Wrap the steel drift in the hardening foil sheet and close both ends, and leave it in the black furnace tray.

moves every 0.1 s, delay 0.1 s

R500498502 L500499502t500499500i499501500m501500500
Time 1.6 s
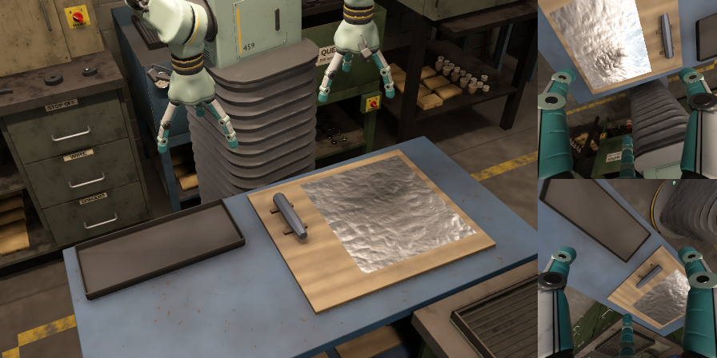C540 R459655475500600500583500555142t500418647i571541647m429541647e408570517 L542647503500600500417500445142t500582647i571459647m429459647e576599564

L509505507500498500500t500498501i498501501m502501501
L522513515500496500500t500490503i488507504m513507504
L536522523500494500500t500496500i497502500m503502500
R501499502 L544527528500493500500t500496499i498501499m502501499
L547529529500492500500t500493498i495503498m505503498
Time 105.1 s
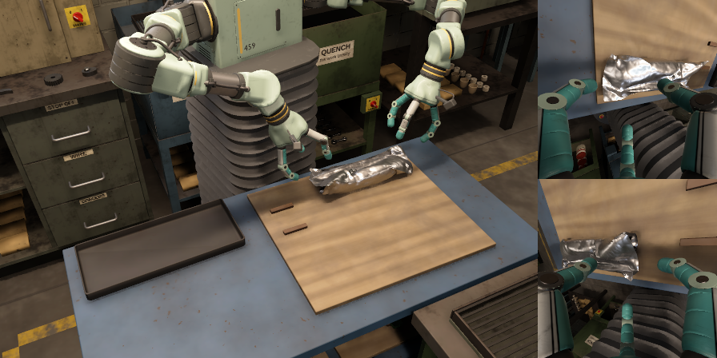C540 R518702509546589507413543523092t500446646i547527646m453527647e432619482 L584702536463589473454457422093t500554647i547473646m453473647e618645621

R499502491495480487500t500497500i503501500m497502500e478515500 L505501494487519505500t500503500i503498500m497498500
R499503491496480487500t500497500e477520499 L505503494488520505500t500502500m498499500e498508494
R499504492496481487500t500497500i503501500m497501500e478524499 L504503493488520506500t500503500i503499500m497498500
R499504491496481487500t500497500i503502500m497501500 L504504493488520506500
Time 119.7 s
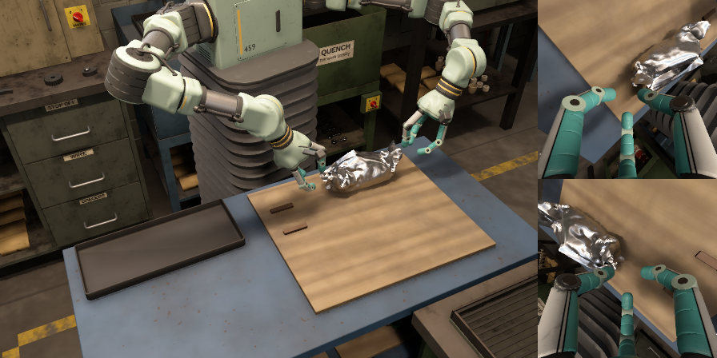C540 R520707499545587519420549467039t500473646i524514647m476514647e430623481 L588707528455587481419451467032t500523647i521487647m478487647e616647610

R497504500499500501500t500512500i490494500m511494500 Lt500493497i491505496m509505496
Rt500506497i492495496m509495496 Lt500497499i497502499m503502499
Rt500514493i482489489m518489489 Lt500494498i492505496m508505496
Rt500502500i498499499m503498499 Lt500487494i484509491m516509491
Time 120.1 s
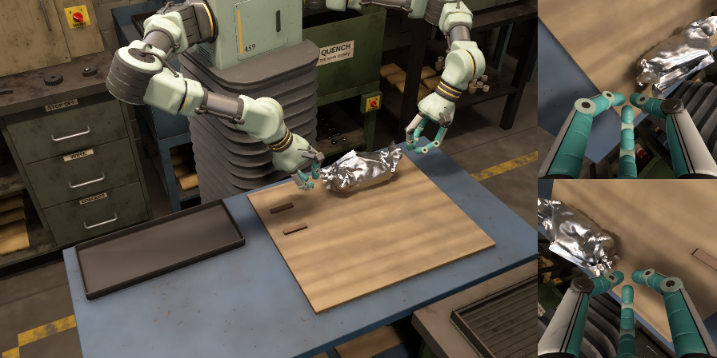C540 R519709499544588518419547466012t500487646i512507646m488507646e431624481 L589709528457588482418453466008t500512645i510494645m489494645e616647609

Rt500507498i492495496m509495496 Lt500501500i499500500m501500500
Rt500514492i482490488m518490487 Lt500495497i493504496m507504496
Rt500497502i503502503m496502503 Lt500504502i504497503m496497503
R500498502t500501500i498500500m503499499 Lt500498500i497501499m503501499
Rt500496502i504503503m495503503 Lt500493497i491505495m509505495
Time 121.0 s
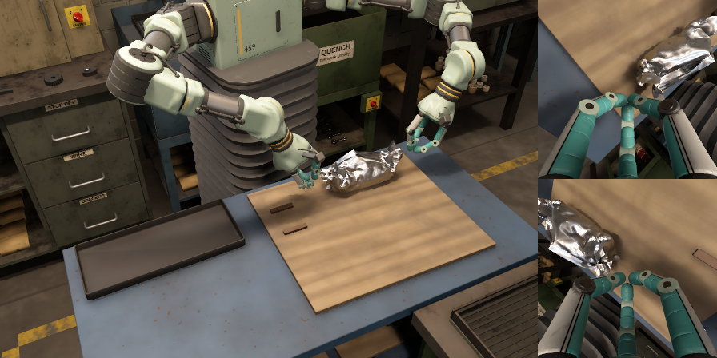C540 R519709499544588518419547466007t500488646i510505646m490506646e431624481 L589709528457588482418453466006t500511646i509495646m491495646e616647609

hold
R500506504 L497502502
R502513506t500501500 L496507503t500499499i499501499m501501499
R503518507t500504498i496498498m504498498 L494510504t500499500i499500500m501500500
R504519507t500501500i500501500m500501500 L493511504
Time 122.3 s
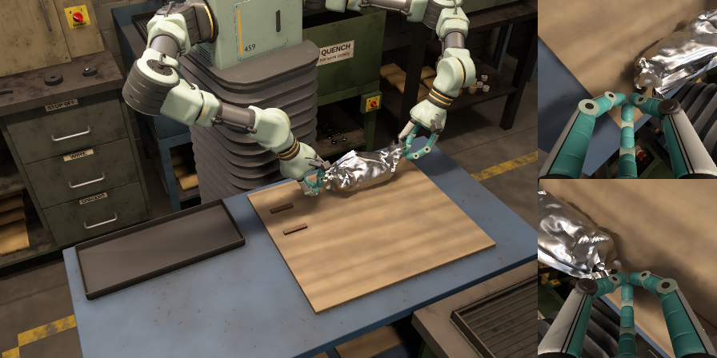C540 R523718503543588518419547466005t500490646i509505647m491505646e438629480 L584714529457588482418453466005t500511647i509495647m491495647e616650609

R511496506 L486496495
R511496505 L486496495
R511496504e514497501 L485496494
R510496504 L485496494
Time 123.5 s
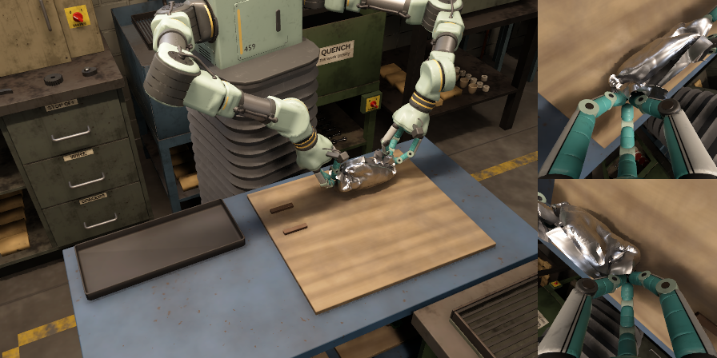C540 R533714506541590517417544465005t500490646i509506647m491505646e450625481 L572713523459590483417456465005t500511647i509495647m491495647e613649600

R512497505499500502500 L486500493501500498500
R513498505499500502500 L487501493500500498500
R512498505499500502500 L488502494500500498500
R511498504 L490502494500500498500
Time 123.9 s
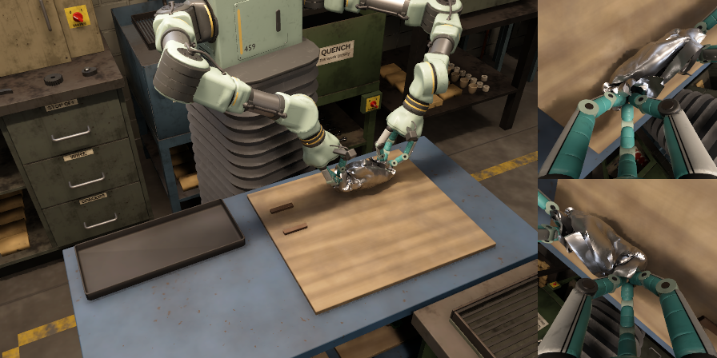C540 R536713507539591516416542465005t500490646i509506647m491505646e454625482 L569713521461591484416458465005t500511647i509494647m491495647e612649597

R508500503 L492503496
R506501503 L493503497
R503503502 L495504498
R502504501 L496504499i500502500
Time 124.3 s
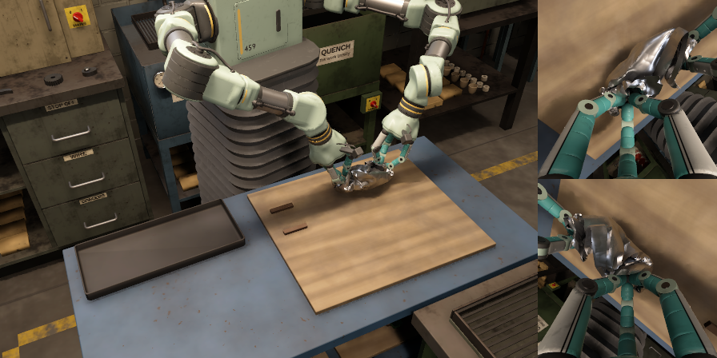C540 R539714508538591516416541465005t500490646i509506647m491505646e458625483 L566714519462591484416459465005t500511647i509494647m491495647e611649594

hold
Lm500499500
R499501501i500499500
hold
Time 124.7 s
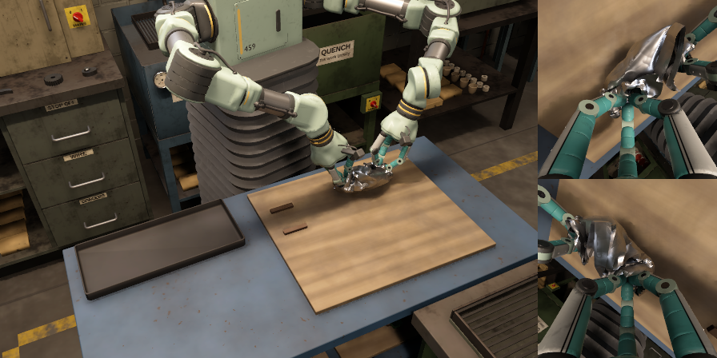C540 R540715508538591516416541465004t500490646i508505646m491505646e459625483 L566715518462591484416459465004t500511647i508495646m491495646e611649594

Li502501500
Ri501500500
R499499501 Li502501501
R497495501i502501501 L500496502i502501501
R496491500 L501491502
R494486499 L504487503i503501501
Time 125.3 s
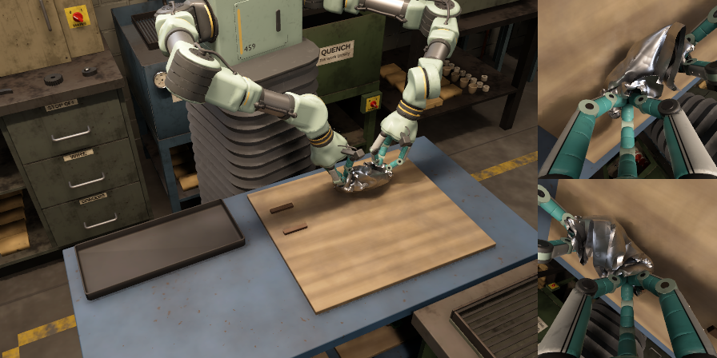C540 R540715508538591516416541465004t500490646i508504646m491505646e459626483 L566715518462591484416459465004t500511647i508495646m491495646e611649594

R493484497i500501500 L506483504i502500501
R492482497499500501500 L509481505i500499500
R491481496499500502500 L511480505i499499500
R490480496499500503500 L514480505
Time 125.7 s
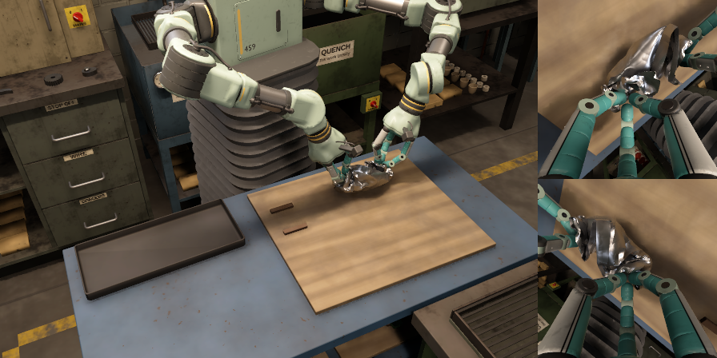C540 R538711507538591516416541465005t500490646i509505647m491505646e456623483 L567711519462591484416459465006t500511647i510496647m491494646e611647595

R489479495499500503500 L517480507
R489479494499500503500 L519480508
R488478493499500503500 L521479509
R487477493499500503500 L524479510
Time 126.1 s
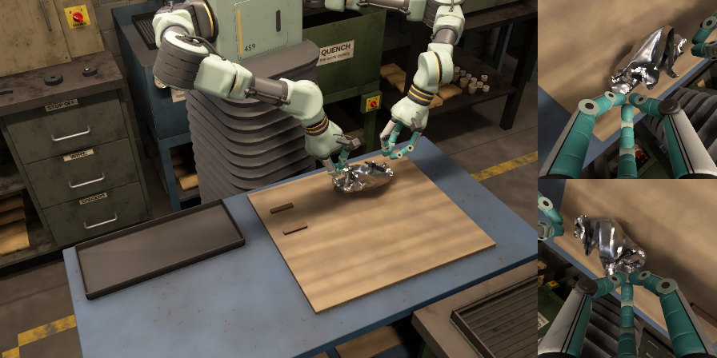C540 R536705505535592515415538464005t500490646i509505647m491505646e453618483 L572706521462591484416459465005t500511647i510495647m491494646e613644598

R487478493499500503500 L525479510
R490483495 L519484508
R494489498499500502500 L511490505
R497495500
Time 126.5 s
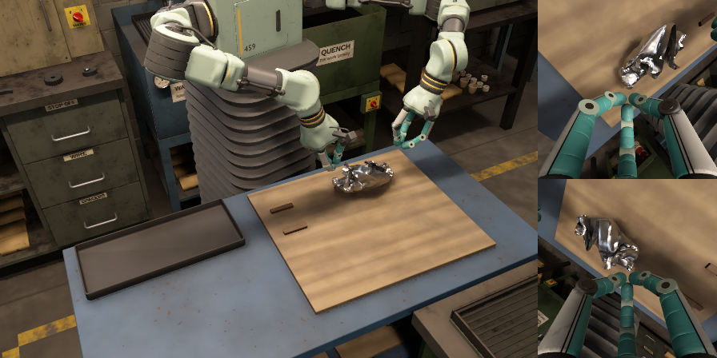C540 R532699503533594514414535464005t500490646i509506647m491505646e450614484 L580700524462591484416459465005t500511647i510495647m491494646e615640602

hold
hold
hold
R498501498 L495499494
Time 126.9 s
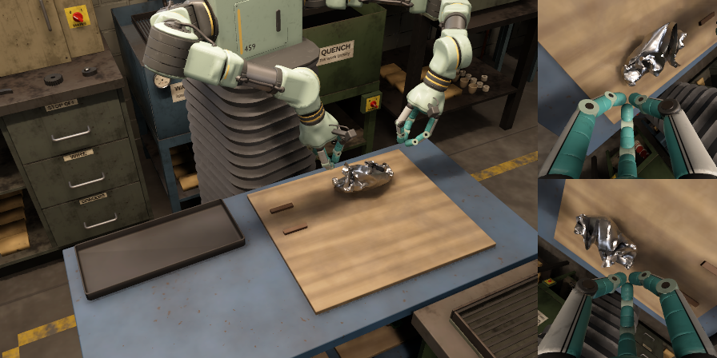C540 R532698503531594513413534464005t500490646i509506647m491505646e450613484 L581699524462591484416459465005t500511647i510495647m491494646e615640603

R498504495 L491499488
R497506492 L488500483
R497507491 L487501482
R498506491 L487501483
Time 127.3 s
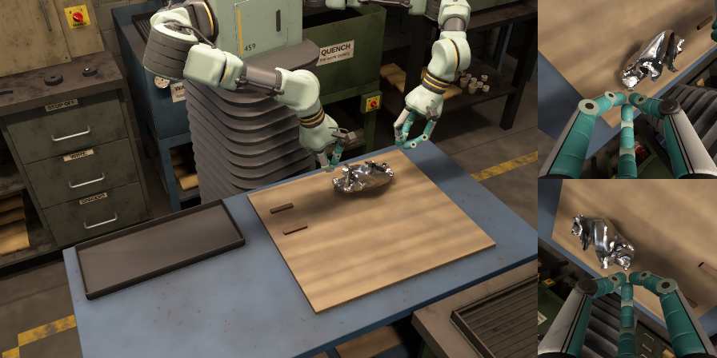C540 R531699501531594513413534464005t500490646i509506647m491505646e449614484 L579699521462591484416459465005t500511647i510495647m491494646e614640600

R498505493 L488502484
R499504495 L488501486
R499503497 L489502487
R500501498 L489502489
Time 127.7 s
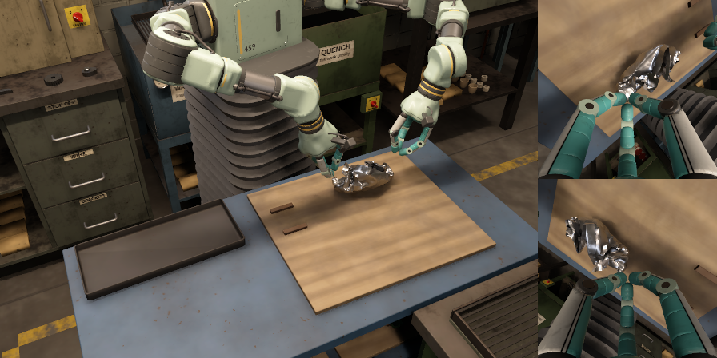C540 R531701499531594513413534464005t500490646i509506647m491505646e449616483 L575700516462591484416459465005t500511647i510495647m491494646e612640595

R500500499 L490502490
L490503492
R501499501 L491503493
R501499501 L491504495
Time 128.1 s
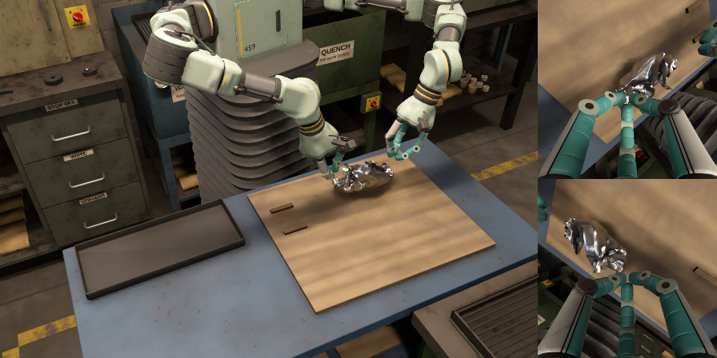C540 R531702498531594513413534464005t500490646i509506647m491505646e449616483 L573701512462591484416459465005t500511647i510495647m491494646e610641591

R502499501 L491505496
R503500501 L491506498
R504500501 L491508500
R504500502 L491509502
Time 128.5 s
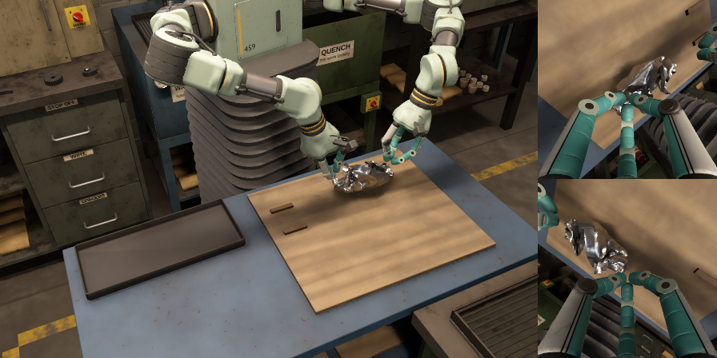C540 R532702498531594513413534464005t500490646i509506647m491505646e450616483 L570703511462591484416459465005t500511647i510495647m491494646e609642589

R504499503 L490510504
R504499503 L490510505
R504499503e507499501 L491510505
R504499503 L492510505
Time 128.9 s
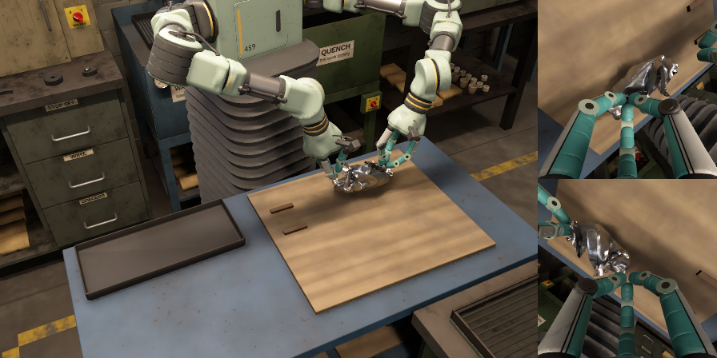C540 R534702498531594513413534464005t500490646i509506647m491505646e451617483 L567706511462591484416459465005t500511647i510495647m491494646e609644588

R504499503 L493510504
R505499504 L492510505
R505499504 L492510506
R505499504 L492510506
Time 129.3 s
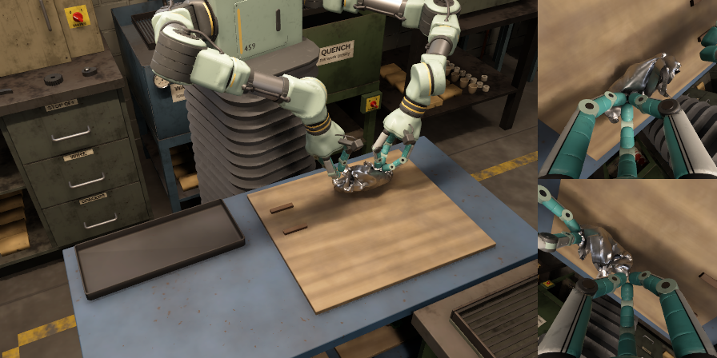C540 R535702499531594513413534464005t500490646i509506647m491505646e453616484 L565710512462591484416459465005t500511647i510495647m491494646e609646589

R505499504 L494510506
R504499504 L494509505
R505499504 L495508505
R505499504 L496506504i499499500
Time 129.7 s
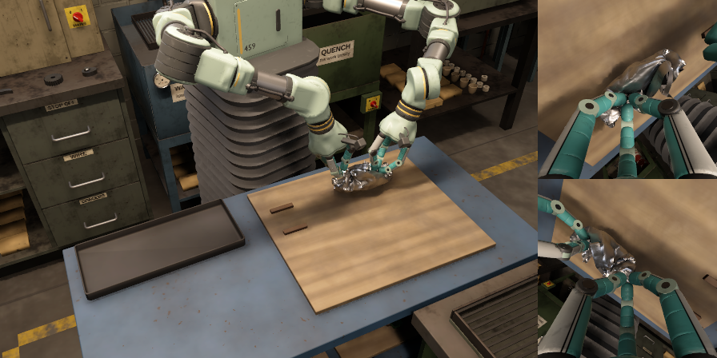C540 R537702500531594513413534464005t500490646i509506647m491505646e455616484 L564713514462591484416459465005t500511647i510495647m491494646e609648589

R505499504 L497505504t500499500
R505499504
R505499503 L499501502
R505499504 L499498501m499500501
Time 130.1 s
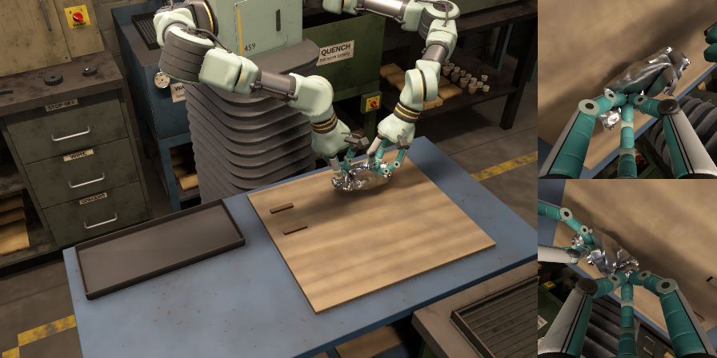C540 R539702501531594513413534464005t500490646i509506647m491505646e457616485 L563715515462591484416459465004t500510647i509495647m492495646e609649590

R505500504 L500496501
R505500505 L500493501
R506500506 L501490501
R507500506 L502486502
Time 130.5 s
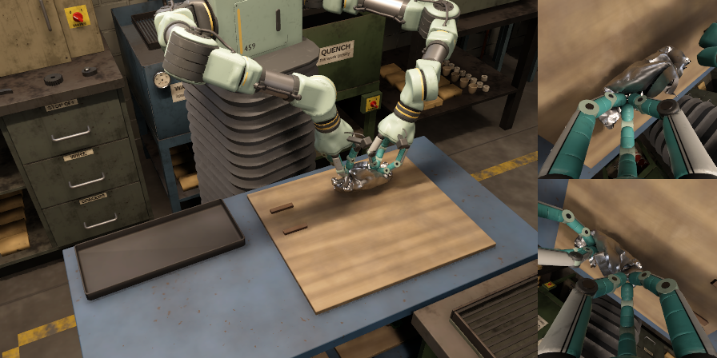C540 R540703502531594513413534464005t500490646i509506647m491505646e459616485 L563714515462591484416459465005t500510647i509494647m491495647e609649590

R507500506 L504484502
R507501506 L505482503
R507501506 L505482503
R507501506 L505482503
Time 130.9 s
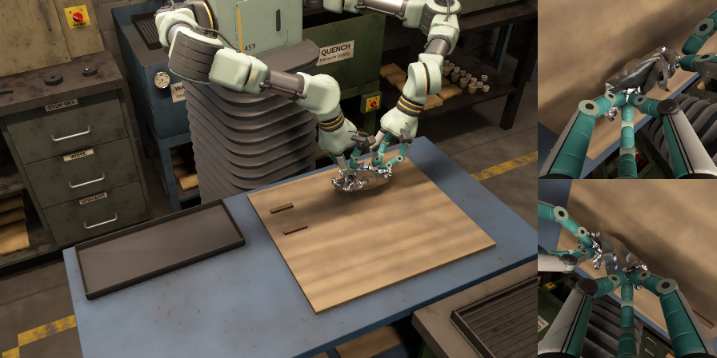C540 R543703503531594513413534464005t500490646i509506647m491505646e461617485 L565710515462591484416459465005t500510647i509494647m491495647e609647591

R507501505 L505483503
R507501505 L506484503
R507502506 L506485504
R506502506 L506487504
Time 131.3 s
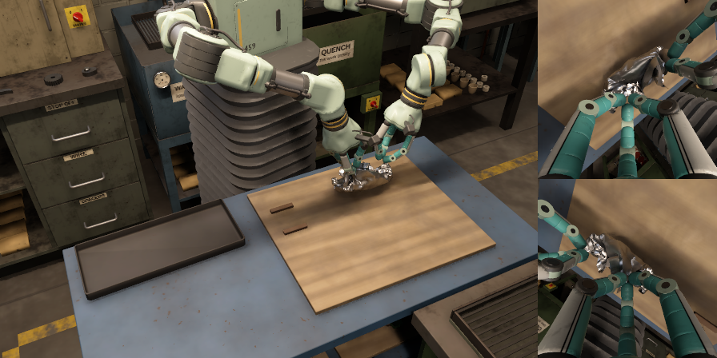C540 R545704505531594513413534464005t500490646i509506647m491505646e464617486 L567705516462591484416459465005t500510647i509494647m491495647e610644592

R506503506 L507489505
R506503505 L508490505
R506503506 L509490505
R505504506 L510490506
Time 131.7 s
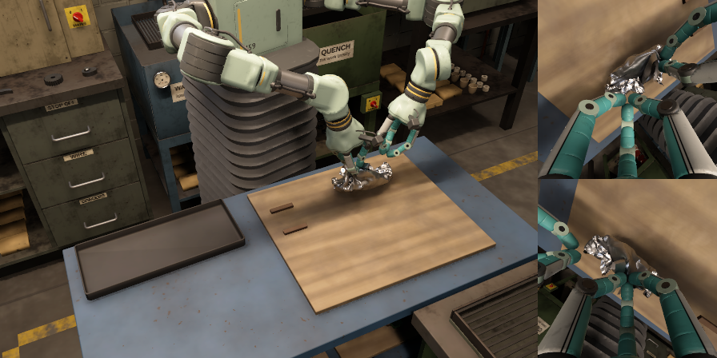C540 R548705506531594513413534464005t500490646i509506647m491505646e466618487 L569702517462591484416459465005t500510647i509494647m491495647e611642594

R504505506 L510490506
R504507506 L510491507
R503508506 L511491507
R503509506 L511492507
